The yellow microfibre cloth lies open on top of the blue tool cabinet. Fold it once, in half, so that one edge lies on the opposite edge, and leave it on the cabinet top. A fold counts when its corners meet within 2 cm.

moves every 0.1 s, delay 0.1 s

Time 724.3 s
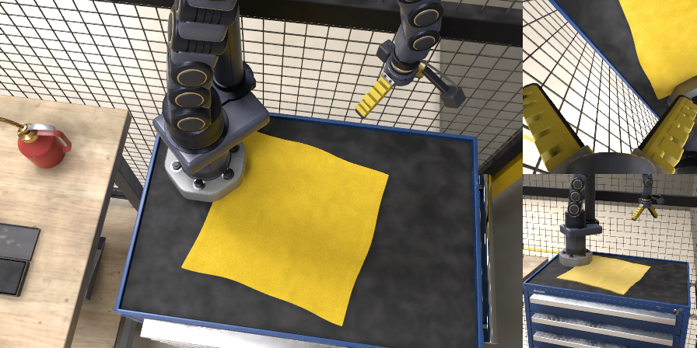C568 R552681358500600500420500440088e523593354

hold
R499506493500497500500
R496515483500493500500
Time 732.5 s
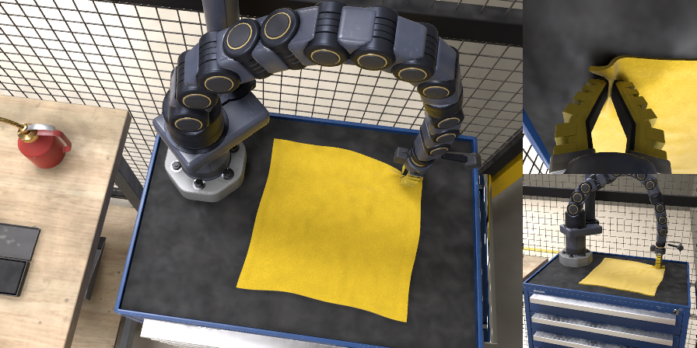C568 R573733341501600500476501403001e556637339

R499484490
R499477480e489481479
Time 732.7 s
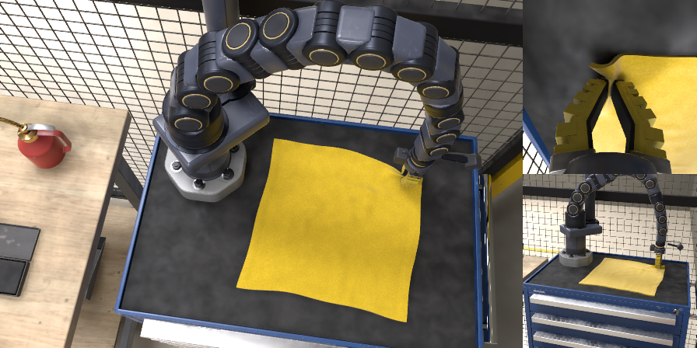C568 R572730339501600500476501403000e555635337

R497475472e486480471
R496480465
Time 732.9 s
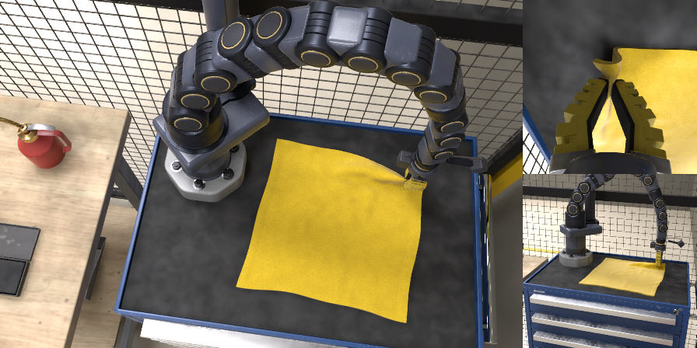C568 R572724333501600500476501403000e552630331

R496486461
R494492460
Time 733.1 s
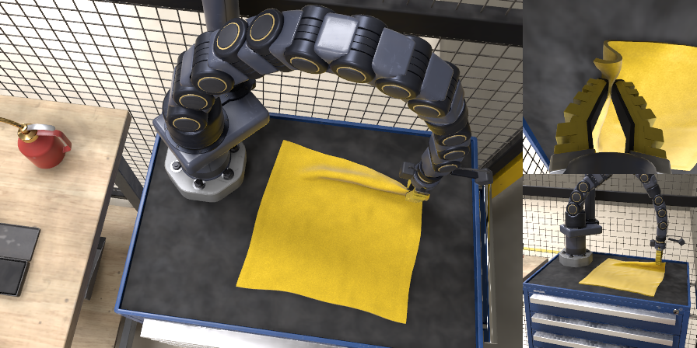C568 R571721325501600500476501403000e549628324

R493494461
R492496460
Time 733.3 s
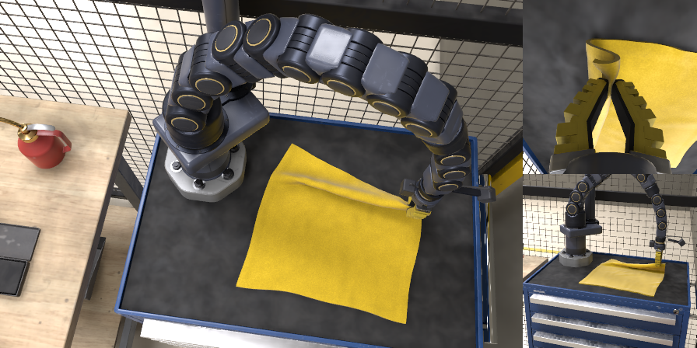C568 R570720316501600501476501403000e546627317

R492497459
R491497460
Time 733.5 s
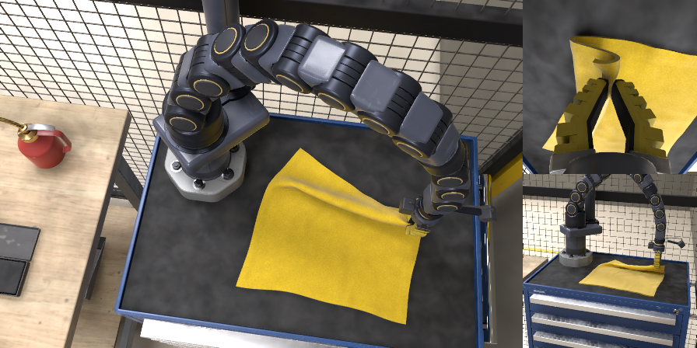C568 R568719307501600501476501403000e543627310

R490498461
R490500463
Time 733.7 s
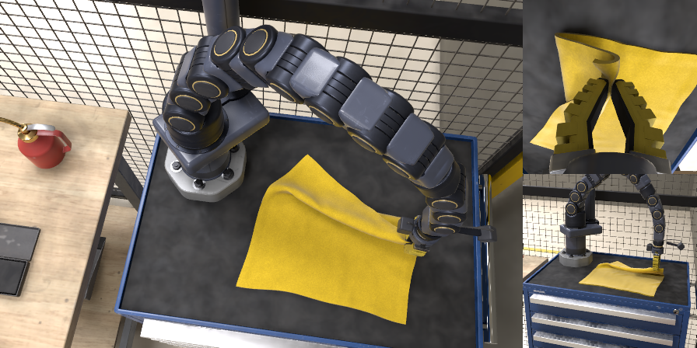C568 R566718298501600501476501403000e540628304

R491501469
R494501483
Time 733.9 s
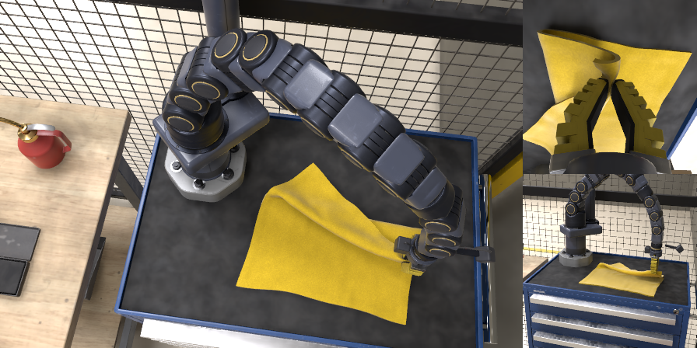C568 R564719291501600501476501403000e538629299

hold
hold
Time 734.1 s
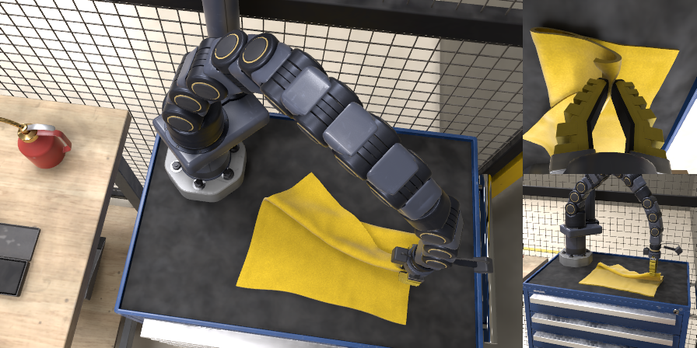C568 R563719290501600500476501403000e537629298

hold
hold
R499502489
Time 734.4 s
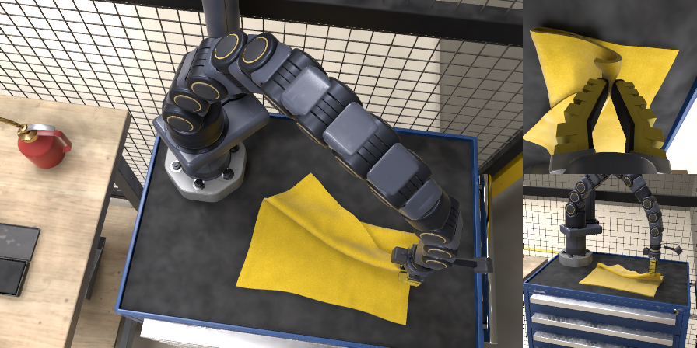C568 R564719290501600500476501403000e537629298

R498505478
R496509476
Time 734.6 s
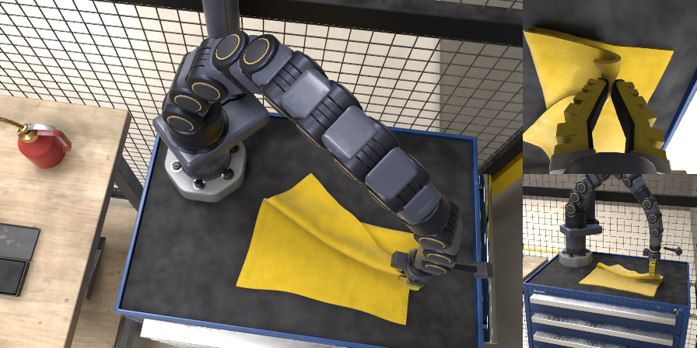C568 R563720285501600501476501403000e537631296

R495512480
R495516484
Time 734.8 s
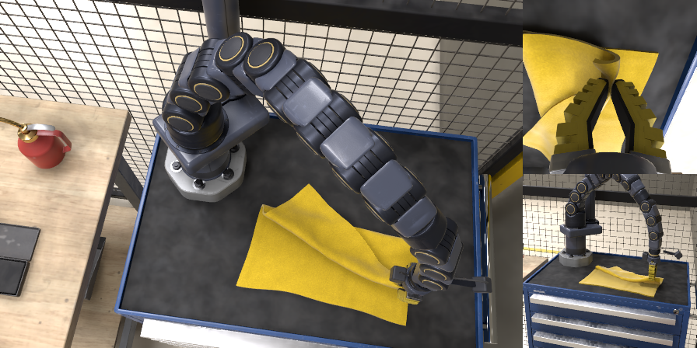C568 R562722281501600501476501403000e536634293

R496517486
R497516490
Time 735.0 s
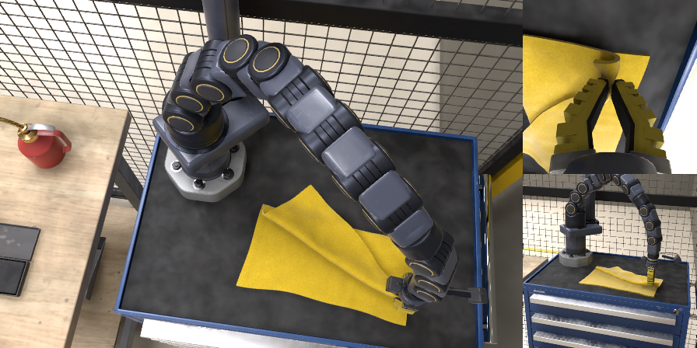C568 R561726277501600500476501403000e536637292

R499515495
R500510498
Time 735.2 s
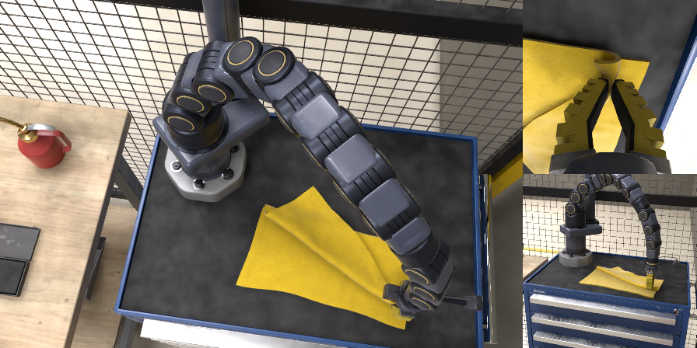C568 R561730276501600501476501403000e537640291

hold
hold
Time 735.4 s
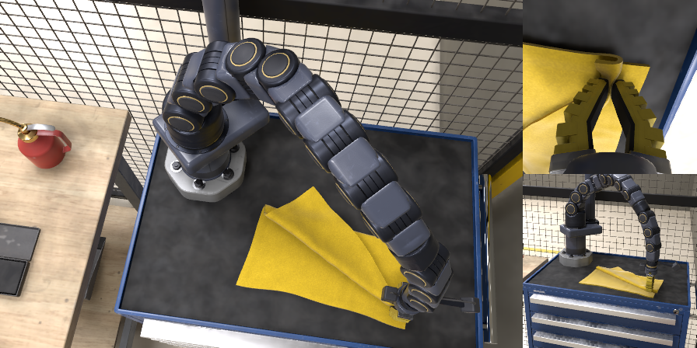C568 R561730276501600500476501403000e537641292

hold
R499499497500500500514
R498499495500500500524
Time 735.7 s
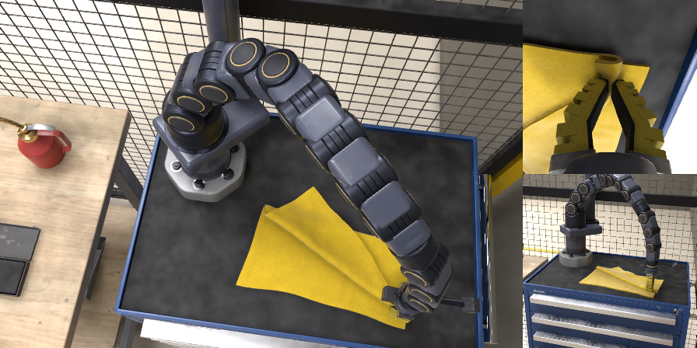C568 R561730276501600500476501403001e537641291

R498498494
R498496494500501500508
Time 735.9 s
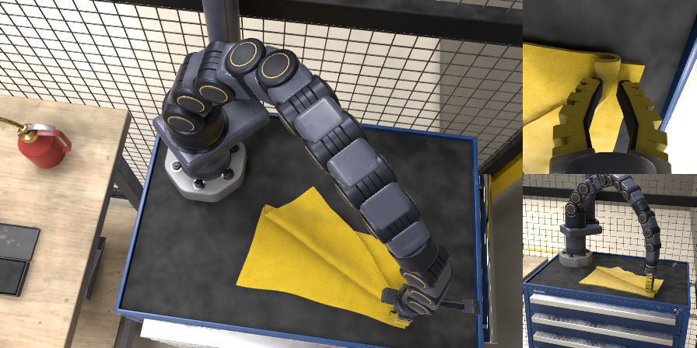C568 R561730275501600500476501403026e537641291

R499488495
R499481499500501500500
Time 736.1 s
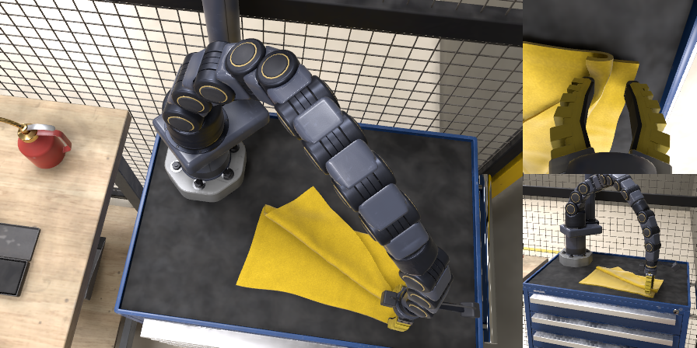C568 R560729273501600501475501403034e536639290

R494476510500505500500
R487474521501511500500
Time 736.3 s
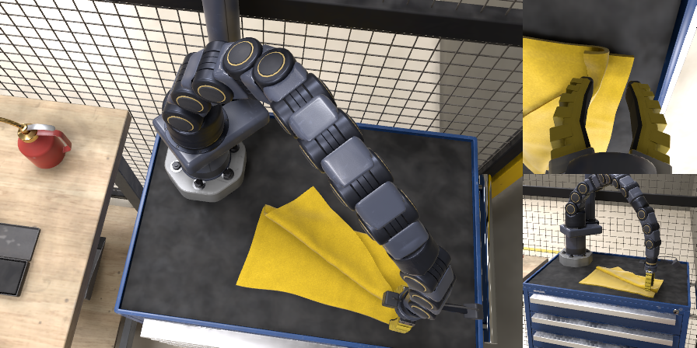C568 R560724274501600500474501403034e533634290

R482477531503514500500
R478483538503514500500
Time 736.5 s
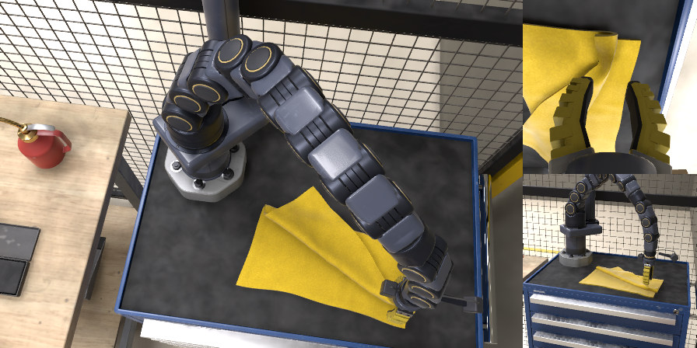C568 R556718279501600501465501406034e529628291

R475490542503514500500
R473494543503514499500e487483515
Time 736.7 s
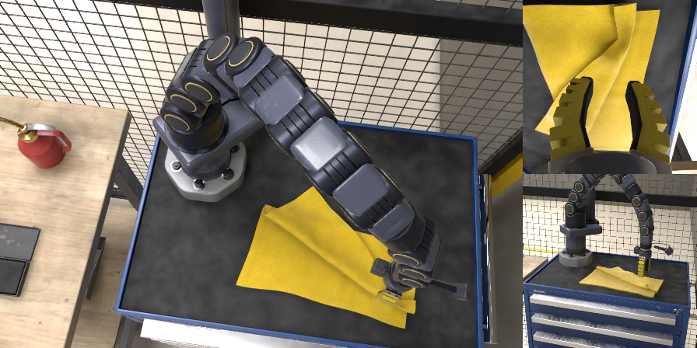C568 R552715288502600503456503410034e526622294

R472497545503515500500e492486519
R474498545503515500500
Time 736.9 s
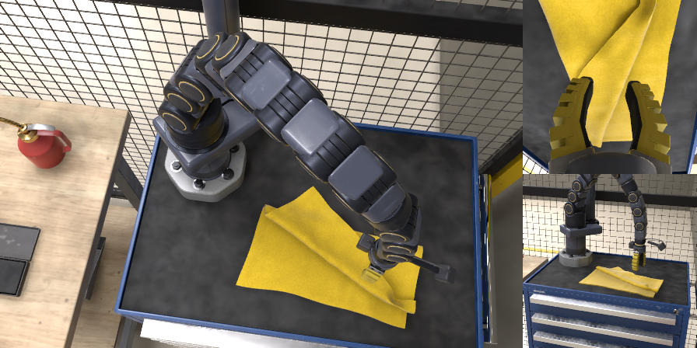C568 R545714297503600504446505416034e524619298

R473501545503514501500
R473502545504514501500
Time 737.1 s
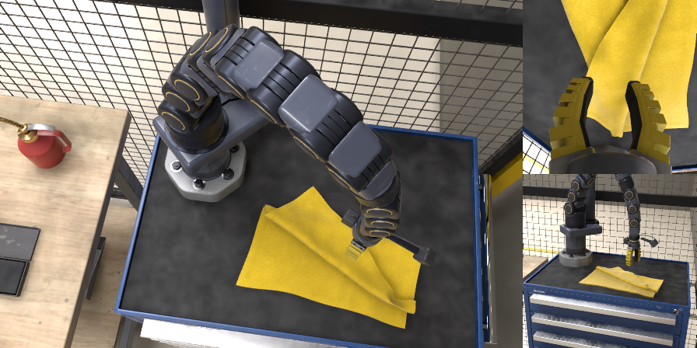C568 R540714307503600505437506422034e524617305

R474505542505515505500
R477507538506514509500
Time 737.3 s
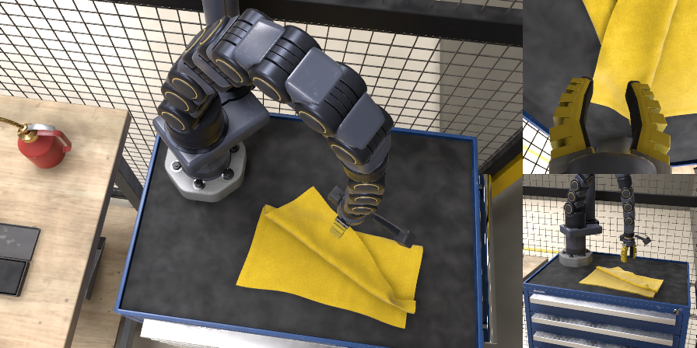C568 R534714316503600507429507429034e525617310

R480507532505513511500
R485506524504513511500
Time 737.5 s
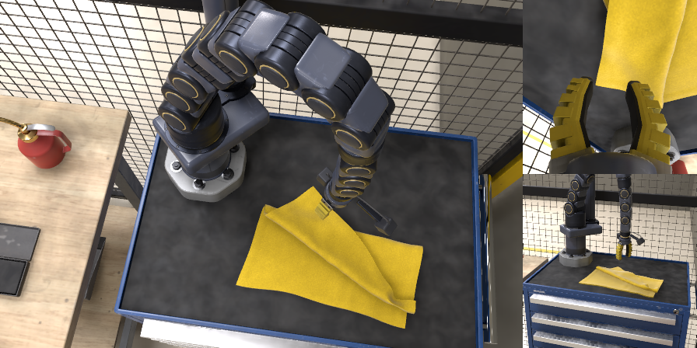C568 R529716324496599512422504437034e527619314

R492503514503508507500
R497501505
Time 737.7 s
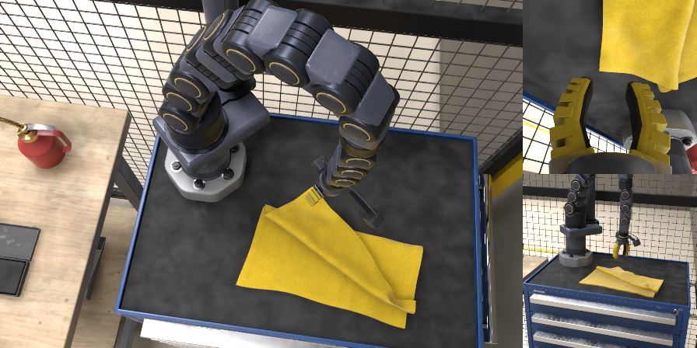C568 R526717328489598514417499445034e529620315

hold
hold
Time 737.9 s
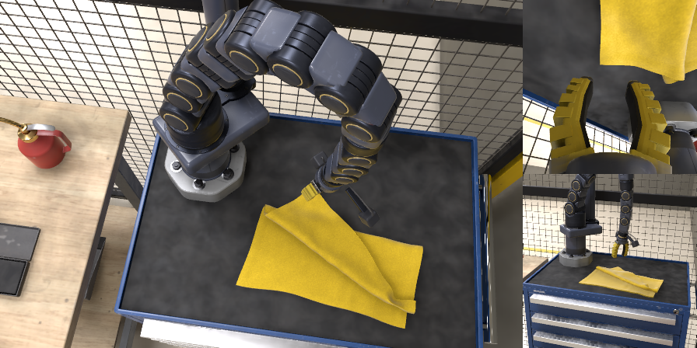C568 R526717329489598515416499445034e529620315

R503514499498499498500
R506528498497498497500
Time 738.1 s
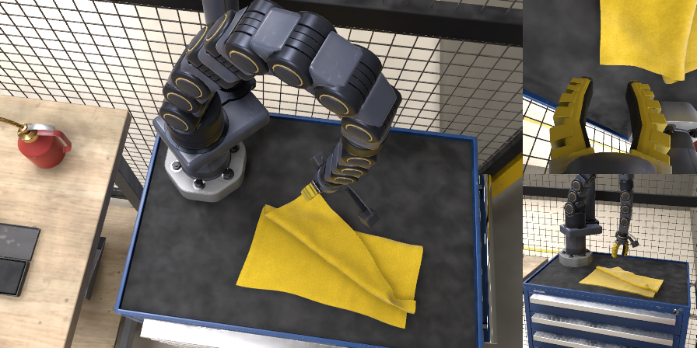C568 R526718328489598515416499445034e530622315

R505533498496498497500
R505531498496498496500
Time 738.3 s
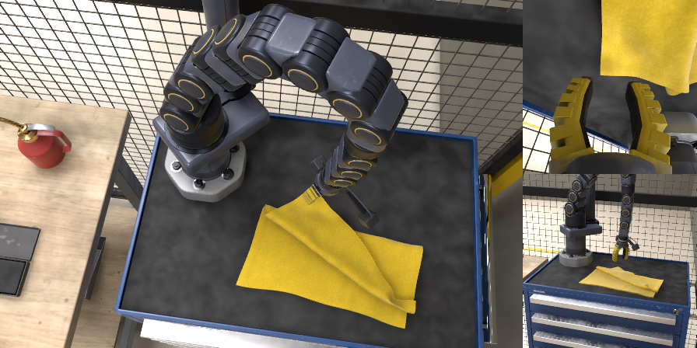C568 R527725328491599512417500444034e535629317

R504522499
R501513500499499499488
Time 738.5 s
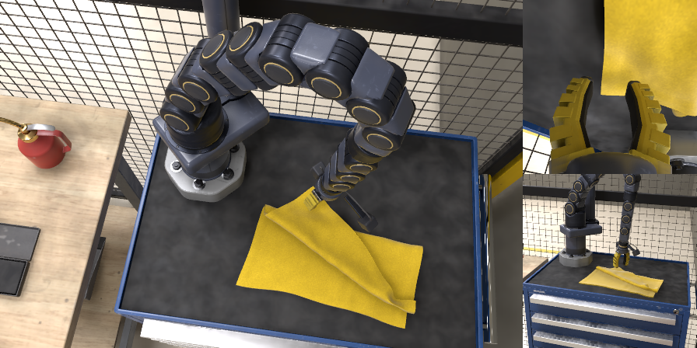C568 R528731328494599509418500443034e538635318

R498506498
R496502497500500499476
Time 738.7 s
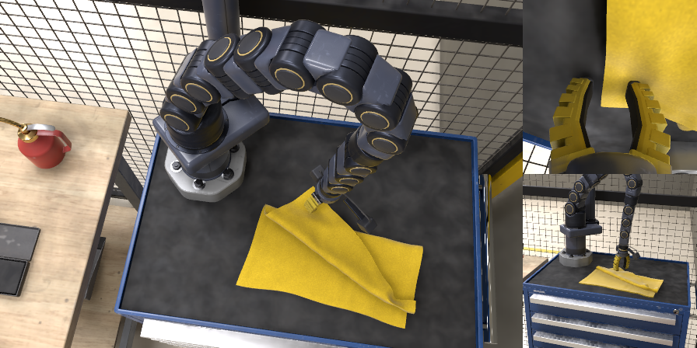C568 R528733328494599509418500442029e539636318

R496502496
R496502496500500500493
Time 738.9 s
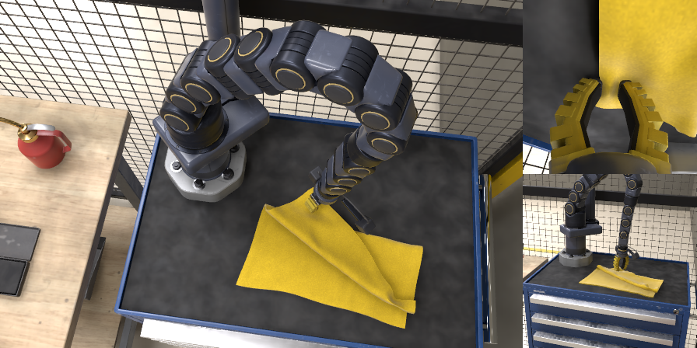C568 R527733327494599509418500442012e538636317

R495501496500500500494
R495500496
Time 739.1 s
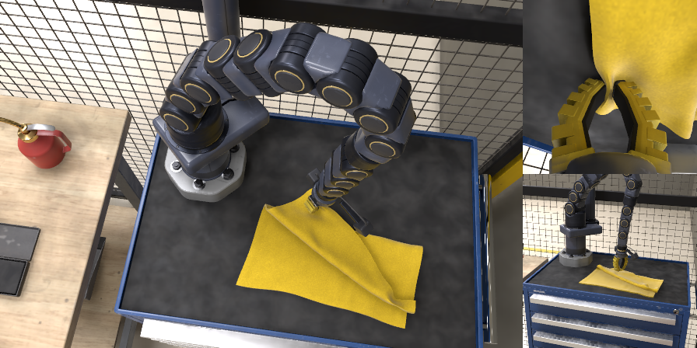C568 R526733326494599508418500442006e538636317

R496501498
R498501499
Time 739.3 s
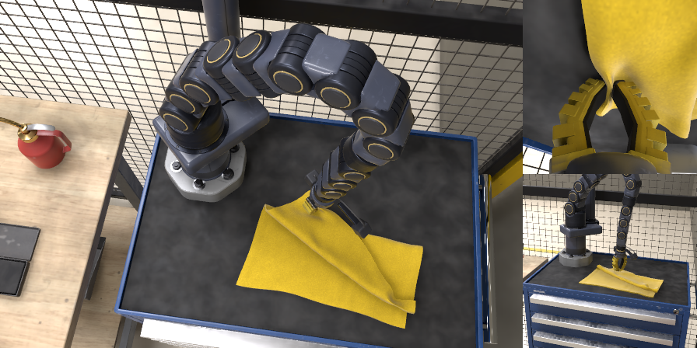C568 R525733325495599509418500442006e537636316

hold
R499501500
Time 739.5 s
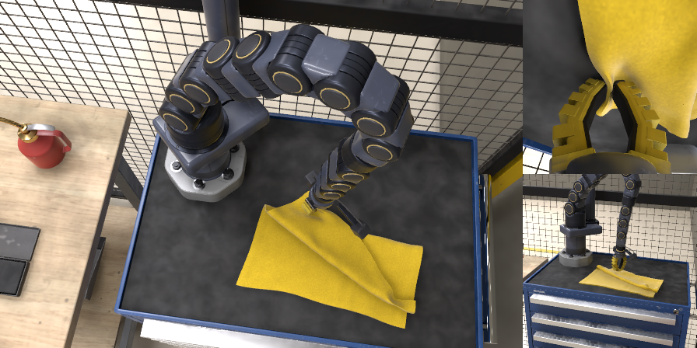C568 R525733325495599509418500442006e537636316

hold
hold
R496492497501494501500
